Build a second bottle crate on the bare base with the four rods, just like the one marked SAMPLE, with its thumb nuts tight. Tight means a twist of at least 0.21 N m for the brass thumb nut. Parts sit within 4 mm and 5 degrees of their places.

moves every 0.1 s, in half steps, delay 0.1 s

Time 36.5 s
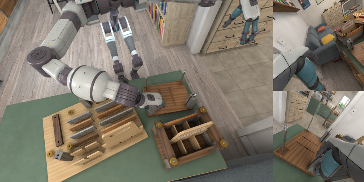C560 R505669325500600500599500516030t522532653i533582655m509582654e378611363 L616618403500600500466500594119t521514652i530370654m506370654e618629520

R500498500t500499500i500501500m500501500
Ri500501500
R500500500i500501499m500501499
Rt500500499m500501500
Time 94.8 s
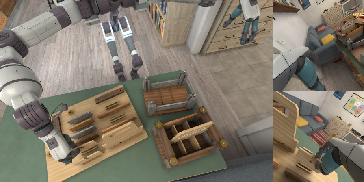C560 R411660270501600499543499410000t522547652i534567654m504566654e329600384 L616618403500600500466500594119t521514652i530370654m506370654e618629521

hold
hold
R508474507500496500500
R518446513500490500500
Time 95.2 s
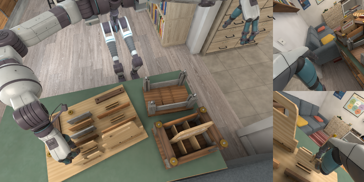C560 R411660269500600500543499410000t522547652i534567654m504566654e329599384 L616618403500600500466500594119t521514652i530370654m506370654e618629521

R528416519500486500500
R539400525500482500500t502531487i496483493e506470497
R554396534500476500500e515466495
R568406542500472500500e518468492
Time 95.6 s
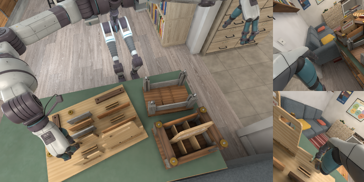C560 R416643273501600499552499415000t522547652i534567654m504566654e330595384 L616618403500600500466500594119t521514652i530370654m506370654e618629521

R581426552500468500500e522474490
R593444559503466499500e530478485
R602462564503464499500e534486481
R604470565501464498500e534488481
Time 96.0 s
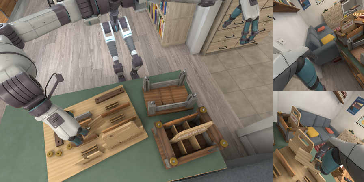C560 R434627284500600499571499429000t521546652i535567654m504566654e335589381 L616618403500600500466500594119t521514652i530370654m506370654e618629520

R604480567501464498500e538496478
R606486568501464498500t502532486i495483492m503484491e544494477
R608494569501464498500e550496474
R607496567501464498500e552498475
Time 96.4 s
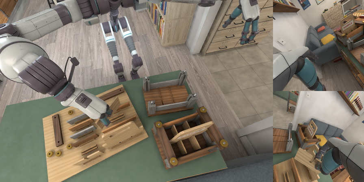C560 R456621299501600499587498451000t521546652i534567654m505566654e343587377 L616618403500600500466500594119t521514652i530370654m506370654e618629521

R604498565502466497500t501531486m499486493e558504471
R601502565503468499500e559504474
R597506563503468499500e563504474
R594508561501470498500e562506476
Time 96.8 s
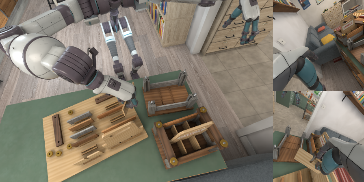C560 R479621313502600499597498475000t520546652i533567654m507566654e355587371 L616618403500600500466500594119t521514652i530370654m506370654e618629521

R588512556501472498500m501485492e561510478
R585514554501474498500e562508481
R578522550501476498500e558510483
R572524547501478498500m498487493e555514485
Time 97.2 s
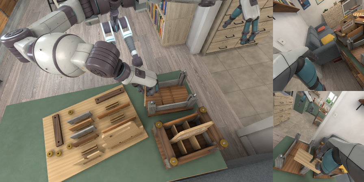C560 R499623326502600500600498497000t520546652i533566654m510566654e369588366 L616618403500600500466500594119t521514652i530370654m506370654e618629521

R567528544501480498500e555520485
R562532541501482498500e551520488
R553538536501486498500e543522490
R547536530501488498500e536518493
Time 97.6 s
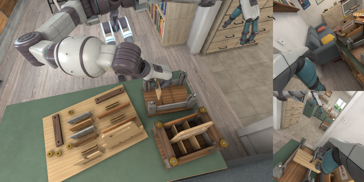C560 R514630336503600501599497512000t520547652i533566654m511567654e382591363 L616618403500600500466500594119t521514652i530370654m506370654e618629520

R536540526500492500500
R527532518500494500500
R513520510t504531486
R503508502
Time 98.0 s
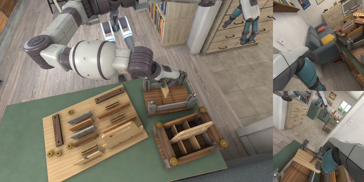C560 R523637341503600502598497519000t520547652i533566654m511567654e389595362 L616618403500600500466500594119t521514652i530370654m506370654e618629521

R500500500
hold
R500500500499502497500
R499504502499508495500
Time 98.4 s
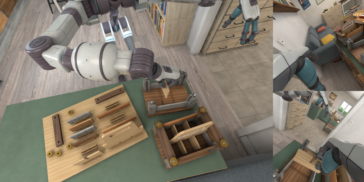C560 R523638341503600502598497519000t520547652i533566654m511567654e389596362 L616618403500600500466500594119t521514652i530370654m506370654e618629521

R499510502498514492500
R499530502498512496500m496485493
R501554503499504502500e498512499
R503568502499500506500
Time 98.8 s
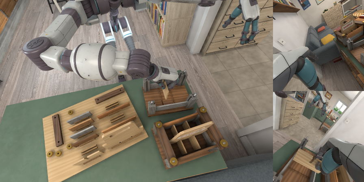C560 R523643342506600500599494512000t520547652i533566654m510567655e385597362 L616618403500600500466500594119t521514652i530370654m506370654e618629521

R504572500499500506500t505531487i497484493m498484492
R504574500499500506500
R503572499499500506500e515520497
R502560501499500506500m500483491
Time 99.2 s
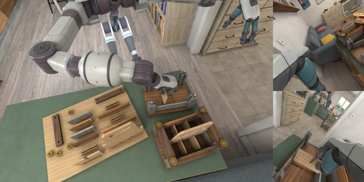C560 R524659342501600499599499512000t520547652i533566654m507567655e388602361 L616618403500600500466500594119t521514652i530370654m506370654e618629521

R502542501
R502528501499500502500
R500518500
R502510501499500502500
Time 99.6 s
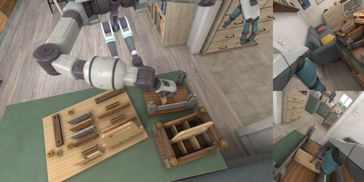C560 R524668342499600499599502512000t521547652i533566654m509567655e390605361 L616618403500600500466500594119t521514652i530370654m506370654e618629521

R502508501498500503500
R504504500
R506502501
R504502500501500498500
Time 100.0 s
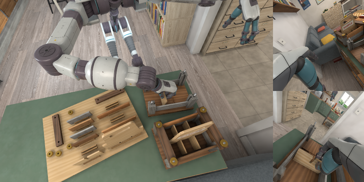C560 R525669342497600498599503512000t521547652i533566654m509567655e391606361 L616618403500600500466500594119t521514652i530370654m506370654e618629521

R500502500502500497500
R496500500502500492500
R491500499501500487500t506531486m498484491
R489502498501500487500
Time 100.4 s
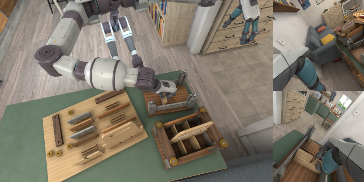C560 R525669342501600499599499512000t521547652i533566654m510567655e390607361 L616618403500600500466500594119t521514652i530370654m506370654e618629521

R488504497502500489500
hold
hold
R500502500
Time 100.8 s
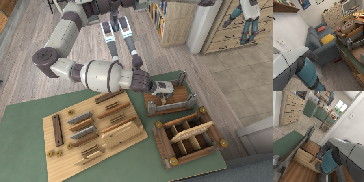C560 R523670342508600499599493512000t522547652i534566654m511567655e384611361 L616618403500600500466500594119t521514652i530370654m506370654e618629521

Re500494500
hold
hold
hold
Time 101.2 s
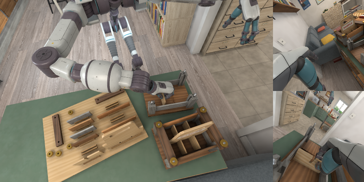C560 R523670341507600499599493512000t522547652i534566654m511567655e384610361 L616618403500600500466500594119t521514652i530370654m506370654e618629521

Rt502516495i498492497m498492496
Rt501500500i500499500m500499500
R499498502t500499500i500501500m500501500
hold
R500500500t500500499i500501499m500501499
Ri500501500m500501500
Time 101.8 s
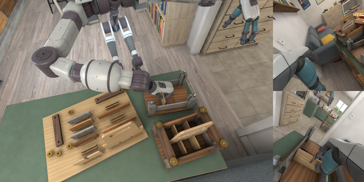C560 R523670342507600499599493512004t521544653i534568654m512569655e384610362 L616618403500600500466500594119t521514652i530370654m506370654e618629521

Rt500496500i500505500m500505500
Rt500492500i500510500m499511499
Ri500508500m498508499
R500496500t500497501m498504500
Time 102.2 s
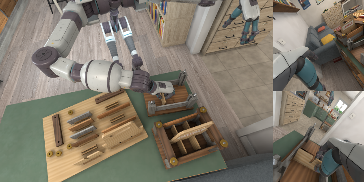C560 R523670342507600499599493512016t521539652i534575654m511576654e384610362 L616618403500600500466500594119t521514652i530370654m506370654e618629521

R500472500t500501501
R499442502
R488410516e485452503
R476394530e471438506
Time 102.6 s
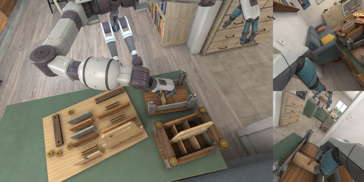C560 R523662342508600499599493512019t521538653i534577654m509578654e384608362 L616618403500600500466500594119t521514652i530370654m506370654e618629521

R466382536502502501500e462436510
R456384532502504501500e455442513
R433398508502514501500e435448520
R411420478501524503500e415452527
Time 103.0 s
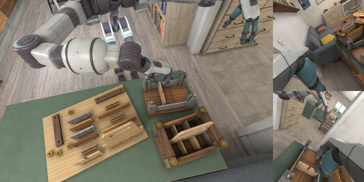C560 R514637349508600499599493509019t521539653i534577654m509578654e376594364 L616618403500600500466500594119t521514652i530370654m506370654e618629521

R395442453502532504500e409464533
R390462439503536502500e410476536
R391478430503538502500
R394484424501540503500
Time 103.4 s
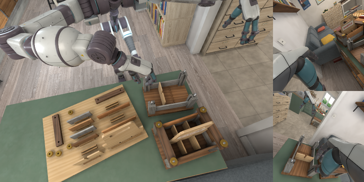C560 R491625338506600498599494484019t521538653i534577654m509578654e356587371 L616618403500600500466500594119t521514652i530370654m506370654e618629521

R395492423500540504500e434494534
R396496421501538505500e442490533
R398502420502538504500e452500527
R402506418501538503500e454504527
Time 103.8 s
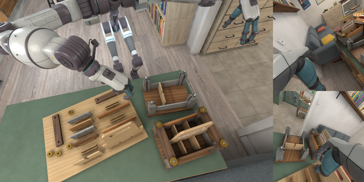C560 R468624321504600499590496456019t521538653i534577654m509578654e341586378 L616618403500600500466500594119t521514652i530370654m506370654e618629521

R406514418501536503500e465506521
R413518419501532503500e471506518
R419526421500530504500
R425528422498530503500
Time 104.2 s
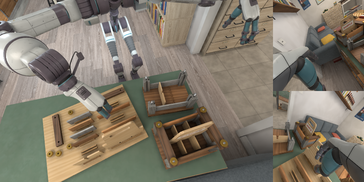C560 R448627304503600500575498434019t521538653i534577654m509578654e333587383 L616618403500600500466500594119t521514652i530370654m506370654e618629521

R430536425499526502500
R436540426499524502500e498510499
R443546427499522502500e501506498
R450548431499520502500
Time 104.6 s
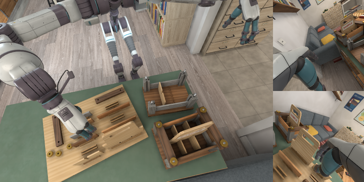C560 R433634288501600500561499421019t521538653i534577654m509578654e331590384 L616618403500600500466500594119t521514652i530370654m506370654e618629521

R453552433499516502500
R459554435499514502500
R466556439499514502500
R473556443499512502500
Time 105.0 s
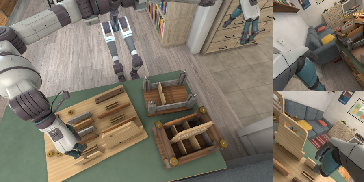C560 R422645273501600501550500414019t521538653i534577654m509578654e333594382 L616618403500600500466500594119t521514652i530370654m506370654e618629521

R476556447499510502500e523514484
R478556450497508501500
R483548458497506501500
R490540466
